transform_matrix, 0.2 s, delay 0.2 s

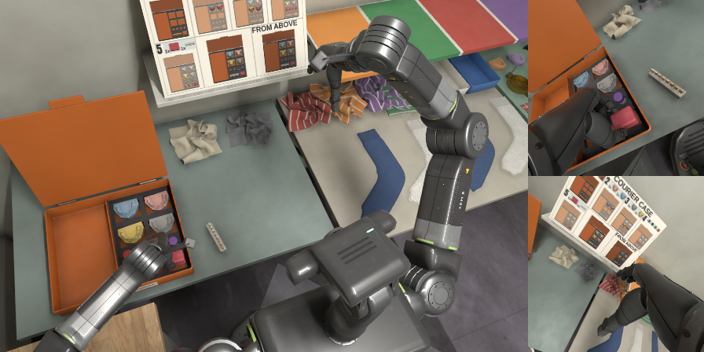R 471 -149 1306, 0 0 -100, 100 0 0, 96, tips 15 -12 123, 21 106 124, 4 106 125, -13 107 122, -28 104 102. L 358 278 874, -19 -14 -97, -98 0 19, 18, tips 16 -24 124, 16 -69 125, 7 -45 63, -10 -43 56, -22 -41 51. Base. Camera -23 215 1901, 46 -23 -86, -34 -94 7
right matrix: 0.002 1.000 0.000 0.471 1.000 -0.002 0.000 -0.149 0.000 0.000 -1.000 1.306; gripper: 0.096; thumb: 0.015 -0.012 0.123; index: 0.021 0.106 0.124; middle: 0.004 0.106 0.125; ring: -0.013 0.107 0.122; little: -0.028 0.104 0.102
left matrix: 0.029 -0.981 -0.191 0.358 -0.991 -0.002 -0.136 0.278 0.133 0.193 -0.972 0.874; gripper: 0.018; thumb: 0.016 -0.024 0.124; index: 0.016 -0.069 0.125; middle: 0.007 -0.045 0.063; ring: -0.010 -0.043 0.056; little: -0.022 -0.041 0.051
base: 0.000 0.000 0.000

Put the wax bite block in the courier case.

right matrix: 0.002 1.000 0.000 0.471 1.000 -0.002 0.001 -0.149 0.001 0.000 -1.000 1.306
left matrix: 0.029 -0.981 -0.191 0.359 -0.991 -0.003 -0.135 0.280 0.132 0.194 -0.972 0.858; gripper: 0.002; thumb: 0.019 -0.048 0.117; index: 0.019 -0.044 0.116; ring: -0.010 -0.043 0.055; little: -0.021 -0.041 0.052
